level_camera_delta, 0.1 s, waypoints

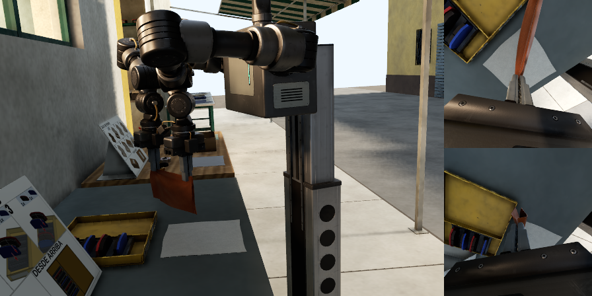R -235 296 1236, -1 100 0, 77 0 64, 2. L -119 296 1097, 0 100 1, 78 0 63, 3. Base. Camera 480, -1 20 98, 100 6 0

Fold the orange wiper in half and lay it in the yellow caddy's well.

R500500501500500500502 L500500501500500500503 B510500542
